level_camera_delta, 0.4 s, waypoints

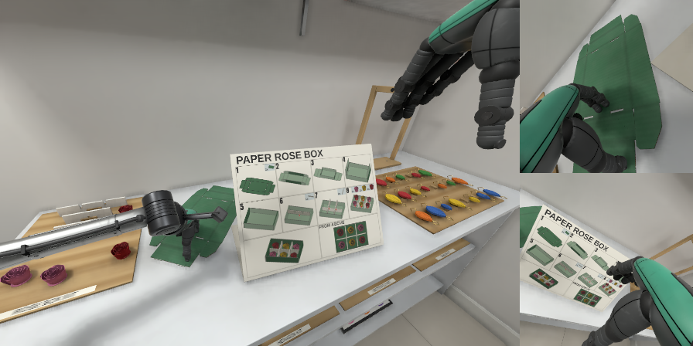R 200 40 221, 0 100 0, -14 0 99, 96, tips 15 -12 123, 21 106 124, 4 106 125, -13 107 122, -28 104 102. L -176 417 369, -4 100 1, 15 2 -99, 77, tips 15 -1 124, 23 -94 125, 6 -93 125, -9 -40 66, -21 -39 59. Base. Head -8 13. Camera 1214, 2 47 88, 100 -4 0

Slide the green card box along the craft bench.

R500500501 L502496499501500500501t506501501i500500500m500500500r500500500l500500500 B500500500
